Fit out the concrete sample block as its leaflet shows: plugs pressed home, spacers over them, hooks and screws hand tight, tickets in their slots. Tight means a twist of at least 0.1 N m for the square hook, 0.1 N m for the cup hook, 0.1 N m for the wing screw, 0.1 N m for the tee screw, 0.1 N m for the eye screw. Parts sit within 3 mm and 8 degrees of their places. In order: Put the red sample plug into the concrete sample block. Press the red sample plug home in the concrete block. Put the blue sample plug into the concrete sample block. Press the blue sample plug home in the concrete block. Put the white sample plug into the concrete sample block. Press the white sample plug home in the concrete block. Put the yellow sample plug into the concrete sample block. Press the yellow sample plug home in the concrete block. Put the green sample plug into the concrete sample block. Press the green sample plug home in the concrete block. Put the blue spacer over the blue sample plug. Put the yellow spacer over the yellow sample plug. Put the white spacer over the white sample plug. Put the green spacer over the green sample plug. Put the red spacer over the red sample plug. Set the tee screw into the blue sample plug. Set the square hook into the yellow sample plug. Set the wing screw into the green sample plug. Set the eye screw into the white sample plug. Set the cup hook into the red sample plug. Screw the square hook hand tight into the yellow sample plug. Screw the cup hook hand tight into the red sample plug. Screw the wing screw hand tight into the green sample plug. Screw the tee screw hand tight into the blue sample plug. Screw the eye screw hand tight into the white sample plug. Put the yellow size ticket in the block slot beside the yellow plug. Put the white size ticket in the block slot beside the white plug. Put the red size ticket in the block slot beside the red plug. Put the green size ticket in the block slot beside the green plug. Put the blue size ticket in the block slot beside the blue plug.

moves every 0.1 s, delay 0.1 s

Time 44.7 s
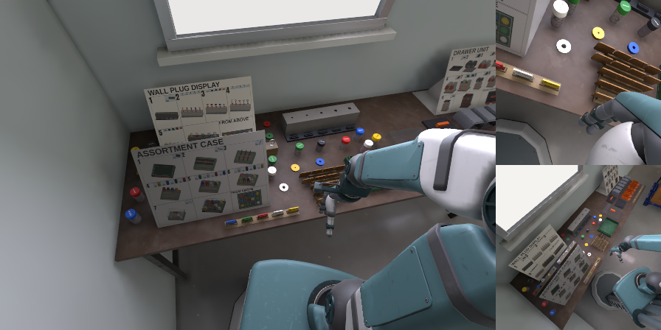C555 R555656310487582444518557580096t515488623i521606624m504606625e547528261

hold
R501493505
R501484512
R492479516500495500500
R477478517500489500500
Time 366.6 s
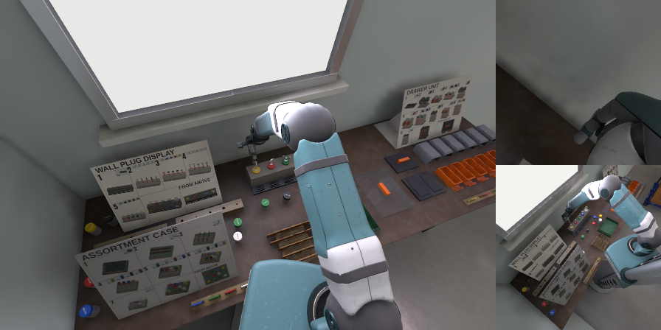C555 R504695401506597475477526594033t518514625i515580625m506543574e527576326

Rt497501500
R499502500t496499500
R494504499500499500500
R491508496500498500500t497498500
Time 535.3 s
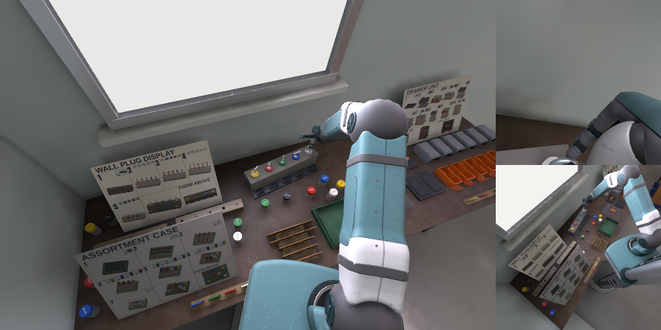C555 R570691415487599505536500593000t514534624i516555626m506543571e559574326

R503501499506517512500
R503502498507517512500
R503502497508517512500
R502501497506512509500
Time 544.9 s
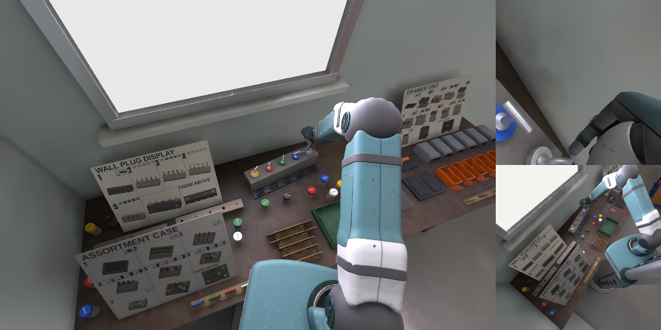C555 R570691415535593512469500595006t515532624i516561625m506543574e556573326

Rt500504500i501495500
Rt500502500i501495500
Rt500499500i500495500
Rt500502499i500498499m500500499
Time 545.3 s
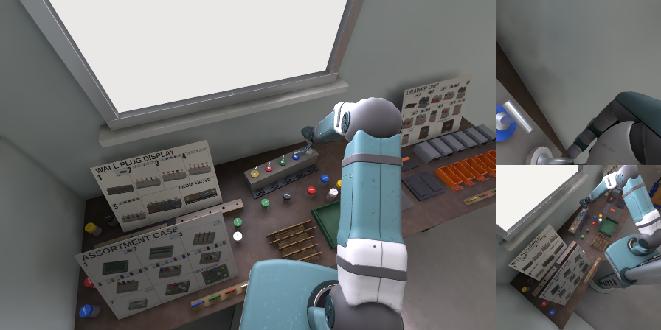C555 R570691415535593512469500595002t515533625i516556626m506543575e556573327

Rt500504499m500500498
Rm500500497
Rt501504499i500498499
Rm500500498
hold
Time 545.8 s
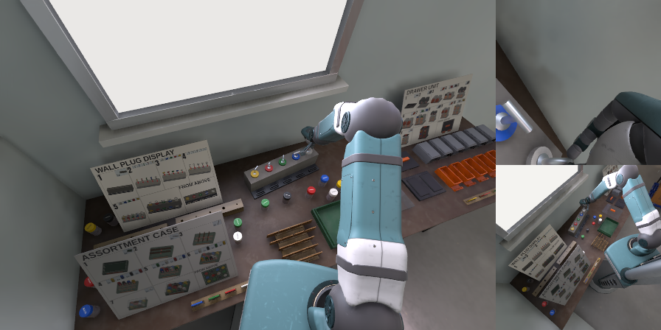C555 R570691415535593512469500595001t515534624i516556625m506544571e556573326

R500500500500501501500i500498500
R501500501499507506500
R502501502497513511500
R503501502497515513500
R503502501498516512500
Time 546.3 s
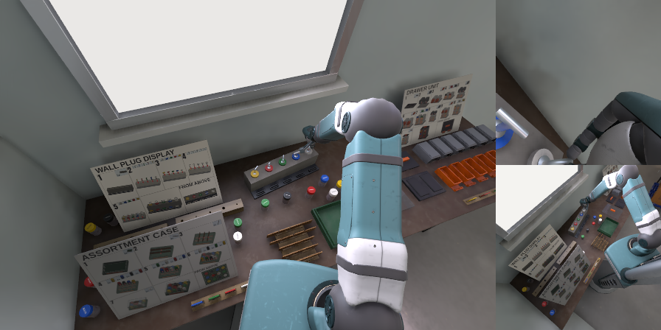C555 R570691416526596505481500598002t514533624i516556625m506543571e557574327

R503502500499516512500
R503503499499516512500
R503503499500516512500
R503503499501516512500
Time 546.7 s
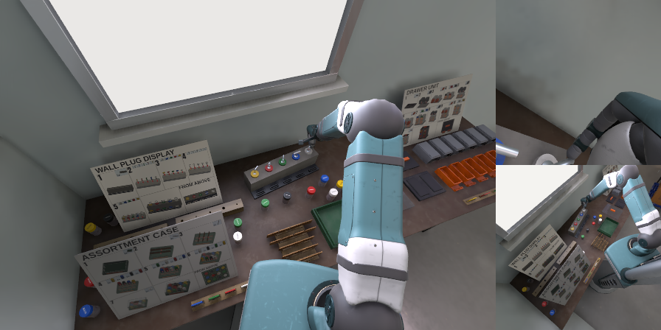C555 R570691416508600500505499600002t512533624i516556626m506543571e558574327

R503504498501516512500
R503504498501515511500
R502504498501510507500
hold
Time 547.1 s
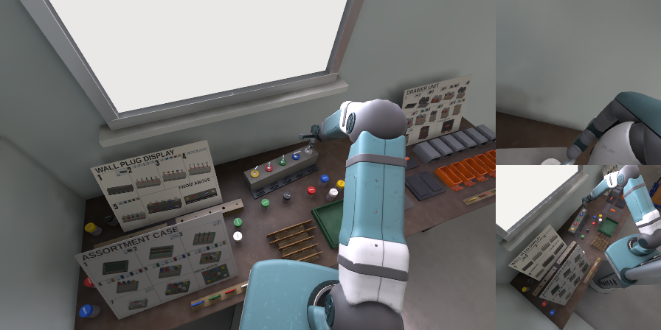C555 R570691416493600503528500596002t510533624i516557626m506543571e559574327

hold
Rt505503500i500498499
Rt502501500i500499500
Rt500499500i500501500
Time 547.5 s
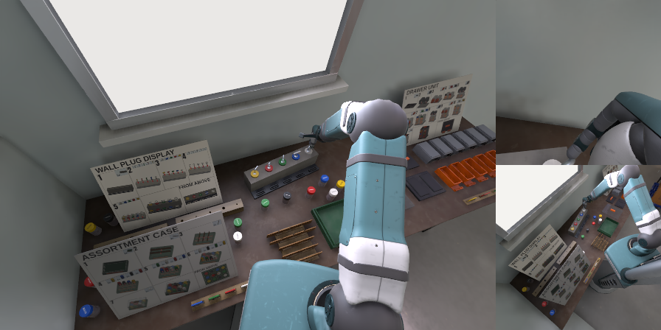C555 R570691416492600503529499596003t510532624i516557626m506543571e559574327

Rt500497500i499503500
Rt500495500i499506500
Rt504487500i499516499m500500502
Rt506486500i499516499
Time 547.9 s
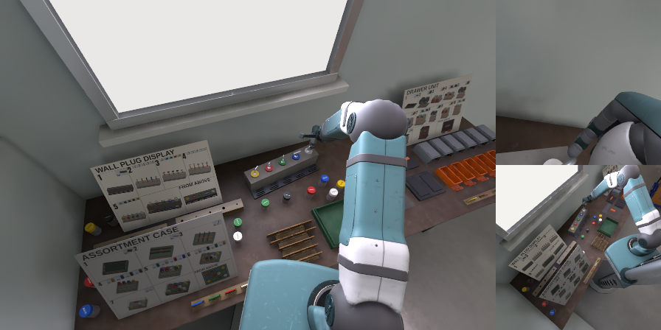C555 R570692415492600503529500596009t509528624i515561626m506544571e559574327

Rt505494500m500500502
Rt502501500i500502500m500500502
Ri500497501
hold
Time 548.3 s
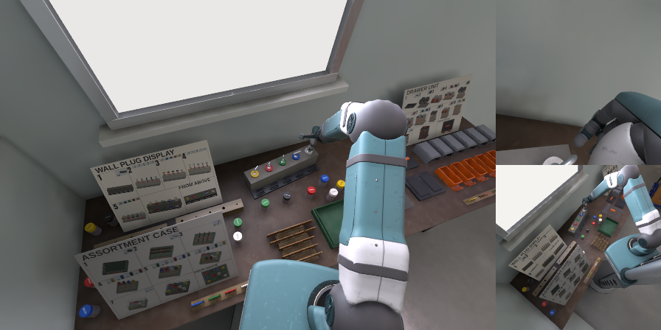C555 R570692415492600503529500596024t514520624i515574625m506543574e559575327

Rt500502500
R500499500
R500492500
R501486500501499499500
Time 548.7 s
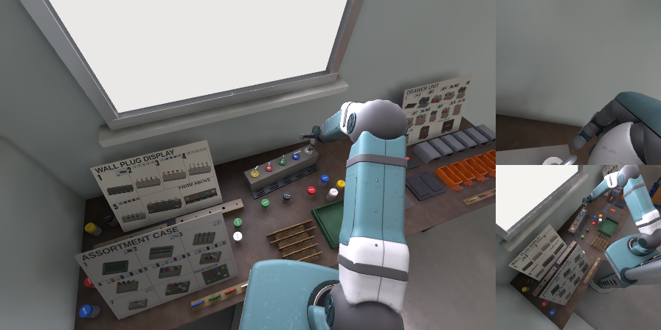C555 R570690415492600503529500596020t515522624i515572626m507543574e559574326

R506487502505496496500
R510493505508494492500
R509503505508494492500
R506511505506496494500
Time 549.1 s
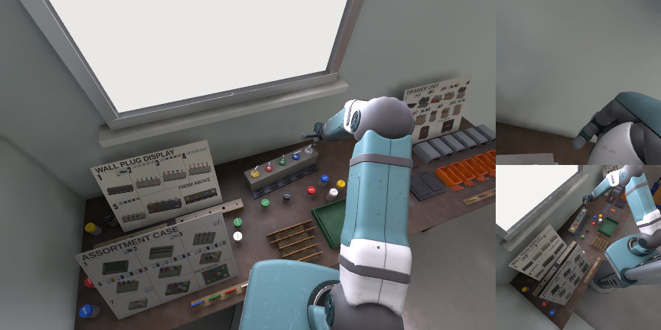C555 R574688417500599512522488597020t515522624i515572626m507543574e560572325

R503518503503498497500
R501521502
R500519501
R499515500
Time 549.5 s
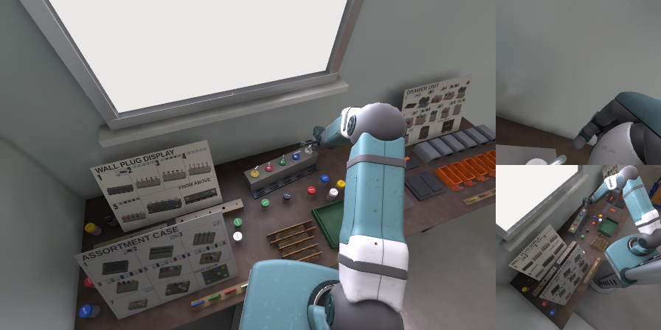C555 R575696418503599514519486597020t515522624i515572626m507543574e561579328

R500510499
R500507499
R500507500t500499501
hold
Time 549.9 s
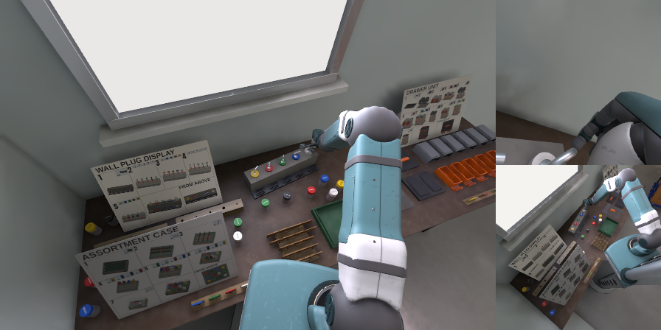C555 R575698419503599514519485597019t515523624i515572626m507543574e561580330

Rt501498501
hold
R501505500
R501497500501500499500t501498501
R501486500
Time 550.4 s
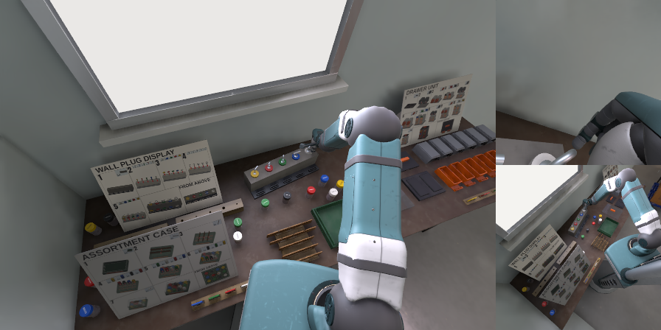C555 R575697418503599514519486597020t515523624i515572626m507543574e561580329

R501473500
R499467498500500500500t500501500
R490476494500498500500
R478487489500497500500t500501499
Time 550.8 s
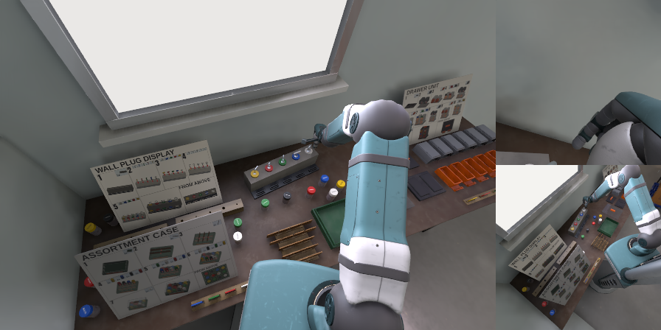C555 R574686418503599515519485597021t515522625i515572626m507543574e559571325

R471496486500496500500
R468501485500495500500
R470508486499495500500
R474514488499496500500
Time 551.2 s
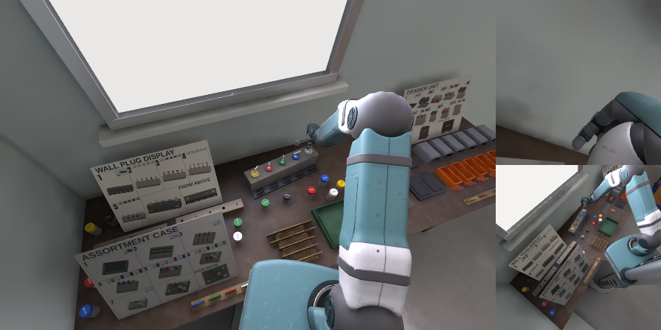C555 R562685412502599515512484598020t515523624i515572626m507543574e554567323

R484520493
R493525498500499500500
R498522500
R500517500
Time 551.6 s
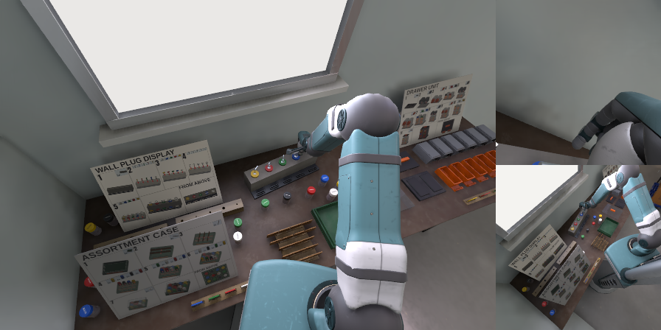C555 R556694409502599515509485599020t515522624i515572626m507543574e552572327

R500512500
R500509500
hold
Rt500499501
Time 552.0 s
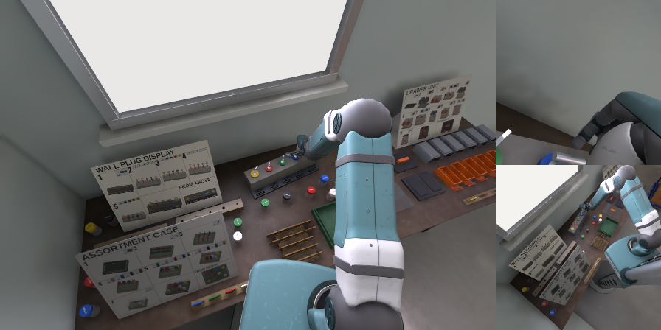C555 R556698410502599515509485598019t515524624i515572626m507543574e552575328

hold
R500507500t500498501
R500506500
R501495499t501498501
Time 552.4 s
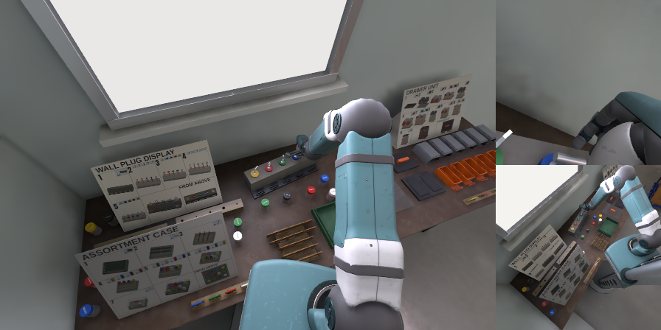C555 R556697410501599515509485599019t514523624i515572626m507543574e552574328

R501483498t501497501
R499471498t501499501
R495468496501499500500t500501500
R483480492500497500500
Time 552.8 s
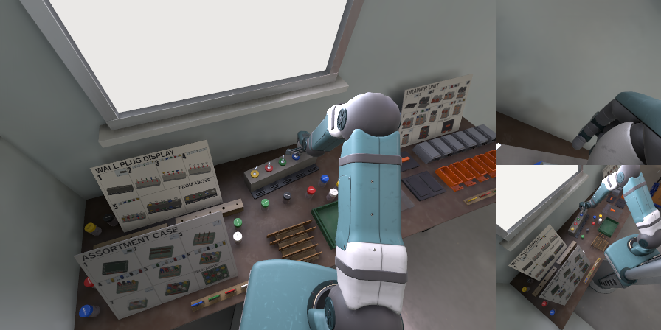C555 R555687408501599515508484598021t515521625i515572626m507543574e551566323

R471494488499495500500
R466500485500494500500
R465501484500493500500
R464501484500493500500
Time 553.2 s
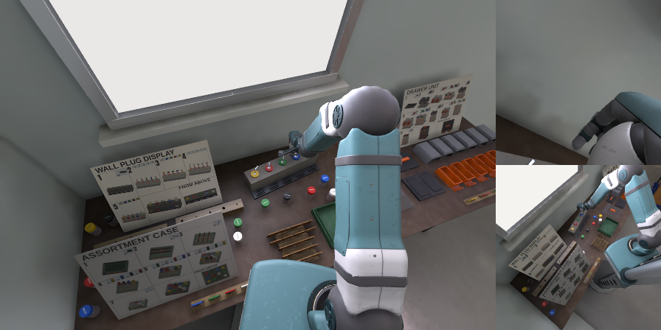C555 R542686402500599515499485599020t515522625i515572626m507543574e545562321

R462501484500493500500
R464504485500493500500
R468508487500494500500
R479518492
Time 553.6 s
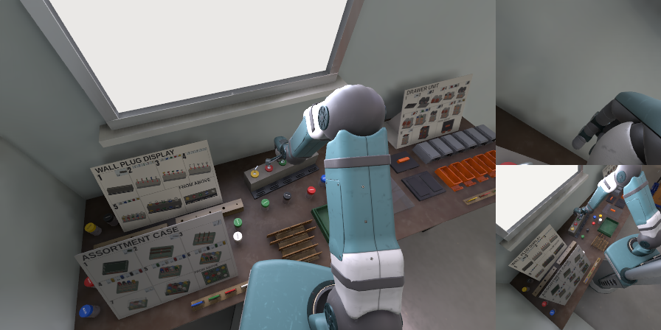C555 R527688396499599515489485598020t515522625i515572626m507543574e538562320

R490525497499499501500
R496524499
R498518500500499500500
R499512500
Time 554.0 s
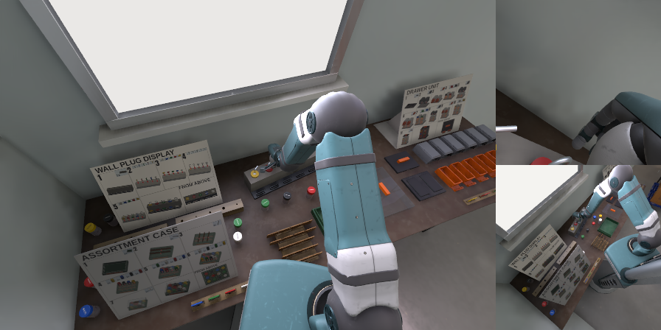C555 R524697395498599515488485598020t515523625i515572626m507543574e536569324

R500509500
R500509500
hold
Rt501498500
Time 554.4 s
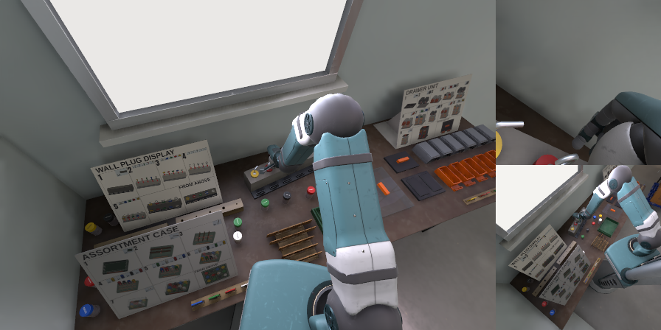C555 R524698396498599514488486598019t514524624i515572626m507543574e536569325

hold
R501507501501500500500t502497501
R502499500
R502489499
R502478500t502497501
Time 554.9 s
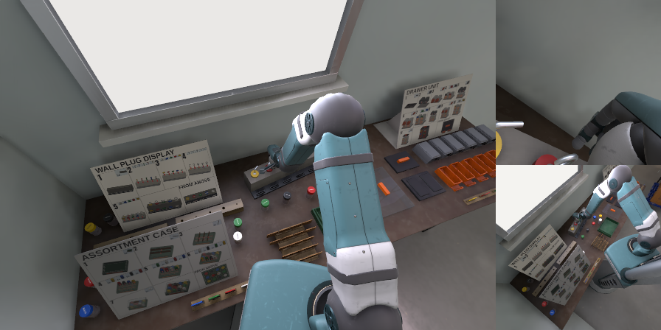C555 R524696394499599514488486598021t515521625i515572626m507543574e537567323

R501471499t500501500
R500469500
R500470500
R501475499
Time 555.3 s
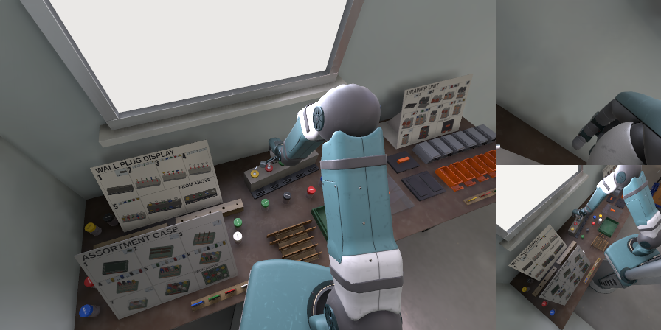C555 R524683395498599515488485598021t516522625i515572626m507543574e537558317

R501481500
R500490500
hold
hold
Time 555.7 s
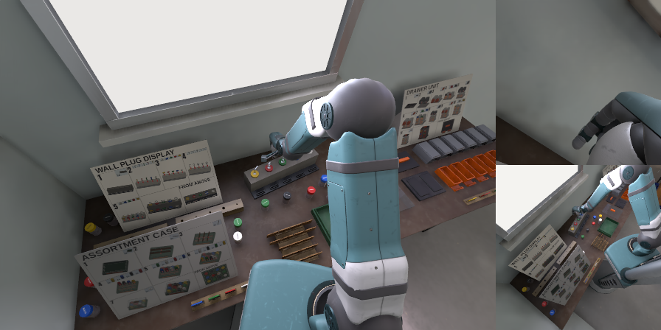C555 R524678395498599515488485598021t516522625i515572626m507543574e538555314

hold
hold
hold
R500501500
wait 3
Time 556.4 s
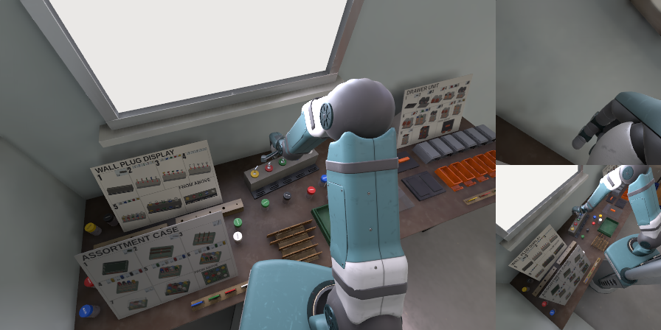C555 R524678395498599515488485598021t516522625i515572626m507543574e538555314

B497500501
B489500502
B478500504
B466500506
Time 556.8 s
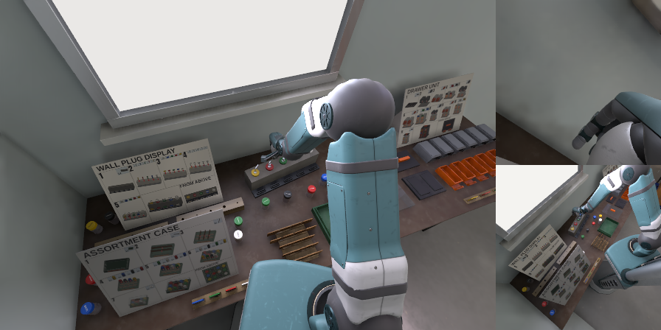C555 R524678394498599515488485598021t516522625i515572626m507543574e537555313

B456500508
B448500509
B441499511
B437499512
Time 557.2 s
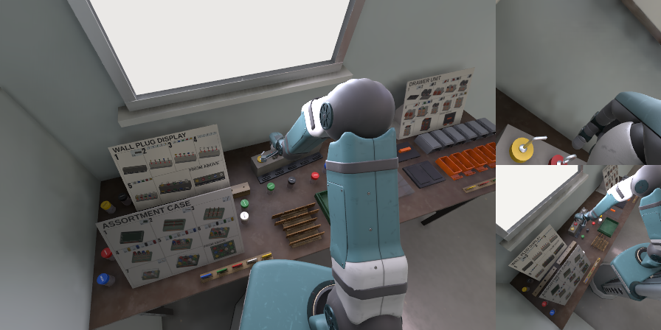C555 R524678394498599515488485598021t516522625i515572626m507543574e538555313

B435499511
B435499510
B438499510
B443499509
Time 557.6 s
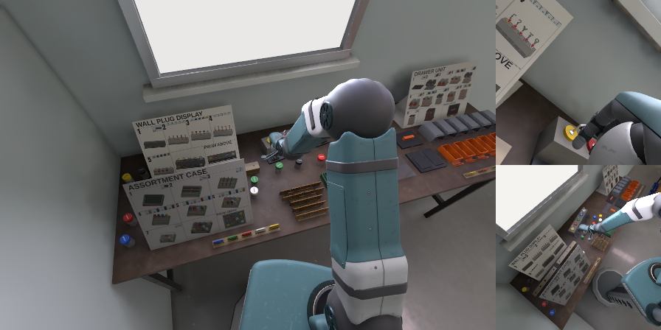C555 R524678395499599515488485598021t516522625i515572626m507543574e538555314

B449500508
B458500506
B468500506
B479500505
